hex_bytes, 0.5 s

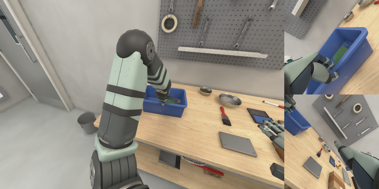R 393 340 170, 15 94 31, 39 -34 85, 25, tips 46 87 63, 23 121 81, 4 128 86, -15 123 80. L 136 467 527, 1 100 6, -27 6 -96, 9, tips 13 -26 104, 17 -48 105, 3 -48 105, -11 -47 102. Camera 583, 0 60 80, 100 0 0

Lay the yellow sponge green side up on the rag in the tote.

800800800800800800B1980080080080080080080080080080080080080B7C3809800800800FFF800800800800800800800800800800800800
